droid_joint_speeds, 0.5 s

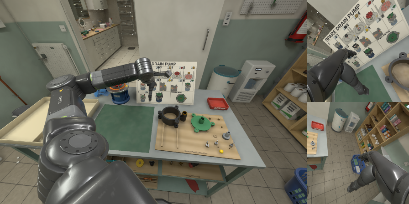R joints 6 125 29 106 116 -75 31, 376 -333 448, 0 0 -100, 100 0 0, 96, tips 15 -12 123, 21 106 124, 4 106 125, -13 107 122, -28 104 102. L joints 61 82 -53 117 53 -87 72, 429 456 174, 1 2 -100, -76 -65 -2, 96, tips 15 21 118, 21 -114 121, 4 -116 120, -13 -116 116, -28 -113 96. Torso joints 316. Base. Head 45 40. Camera 62 61 566, 52 54 -66, 71 -71 -2

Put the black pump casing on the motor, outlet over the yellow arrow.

[0.00, 0.00, 0.00, 0.00, 0.00, 0.00, 0.00, 0.00, 0.000, 0.000, 0.000, 0.000, 0.000, 0.000, 0.000, 0.000, 0.000, 0.000, 0.000, 0.000, 0.000, 0.000, 0.000, 0.02, -0.59, -0.22, 0.06, -0.37, -0.36, 0.46, 0.00, 0.000, 0.000, 0.000, 0.000, 0.000, 0.000, 0.000, 0.000, 0.000, 0.000, 0.000, 0.000, 0.000, 0.000, 0.000, 0.000, 0.000, 0.000, 0.000, 0.00, 0.00]
